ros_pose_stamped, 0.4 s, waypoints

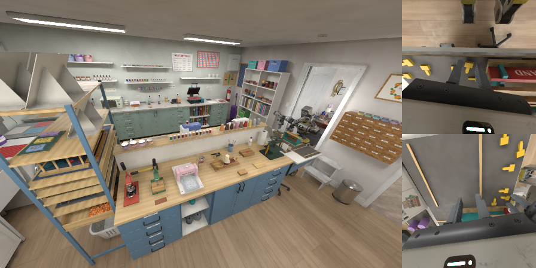R 372 -183 137, 3 8 -100, -99 -13 -4, 30. L 214 -100 36, 17 -4 -99, 22 97 0, 30. Base. Camera 2633 1242 1199, -37 -79 -49, -92 40 5
right_pose: {position: {x: 0.3717, y: -0.1828, z: 0.1373}, orientation: {x: -0.751, y: 0.659, z: 0.014, w: 0.039}}
right_gripper: {position: 0.0302}
left_pose: {position: {x: 0.2141, y: -0.1003, z: 0.0363}, orientation: {x: 0.113, y: 0.990, z: -0.011, w: 0.085}}
left_gripper: {position: 0.0299}
base: {forward: 0.0000, left: 0.0000, turn_left: 0.000}

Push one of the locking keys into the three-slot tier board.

right_pose: {position: {x: 0.3718, y: -0.1827, z: 0.1372}, orientation: {x: -0.751, y: 0.659, z: 0.014, w: 0.039}}
left_pose: {position: {x: 0.2166, y: -0.1003, z: 0.0239}, orientation: {x: 0.112, y: 0.990, z: -0.011, w: 0.085}}
base: {forward: 0.0000, left: 0.0001, turn_left: 0.000}
